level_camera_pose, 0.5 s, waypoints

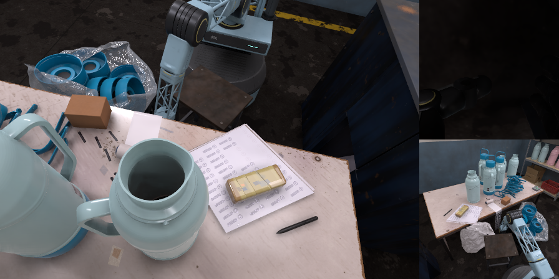R -108 1171 602, 1 100 7, -40 -6 92, 58, tips 0 -9 165, 30 73 178, 0 73 178, -30 73 178. Camera 1237, 10 85 51, 99 -12 0
R473793400501600507460494592058t500500500i500500500m500500500r500500500

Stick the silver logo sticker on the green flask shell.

R473793400501600507460494592034t500526482
